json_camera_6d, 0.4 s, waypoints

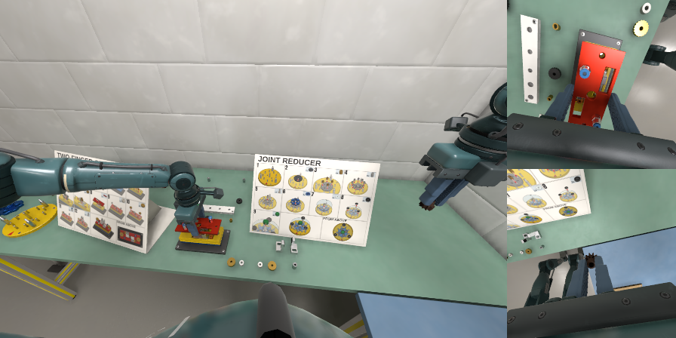R 380 63 358, 1 79 61, 100 5 -7, 13. L -184 182 562, 0 79 62, -9 62 -78, 55. Base. Head 5 38. Camera 597, 0 -79 -62
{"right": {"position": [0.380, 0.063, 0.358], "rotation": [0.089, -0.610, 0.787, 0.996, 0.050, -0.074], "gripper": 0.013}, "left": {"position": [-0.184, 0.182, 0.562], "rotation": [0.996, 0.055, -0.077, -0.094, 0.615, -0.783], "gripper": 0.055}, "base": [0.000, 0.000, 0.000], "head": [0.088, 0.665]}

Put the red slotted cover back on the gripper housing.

{"right": {"position": [0.380, 0.063, 0.357], "rotation": [0.089, -0.611, 0.787, 0.996, 0.050, -0.074], "gripper": 0.000}, "left": {"position": [-0.183, 0.184, 0.565], "rotation": [0.996, 0.056, -0.075, -0.093, 0.617, -0.782], "gripper": 0.045}, "base": [0.000, 0.000, 0.000], "head": [0.088, 0.665]}
